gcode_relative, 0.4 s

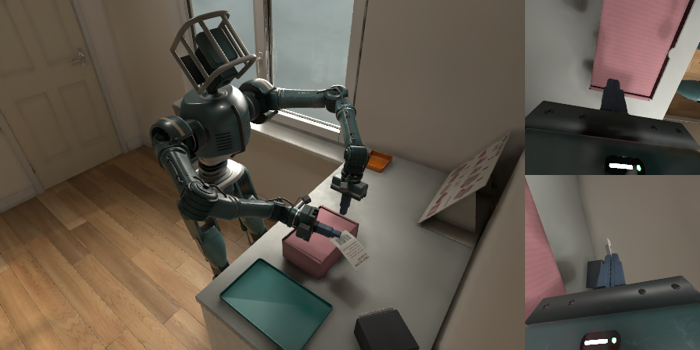R 594 -59 174, 96 24 -13, 13 4 99, 0. L 541 83 142, 0 -19 -98, -100 3 -1, 0. Base. Camera 905 -724 920, -55 60 -59, 76 65 -4

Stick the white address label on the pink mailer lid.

T1 G91 G1 X-84.0 Y26.9 Z-16.8 A0.2 B0.4 C11.7 S0.3
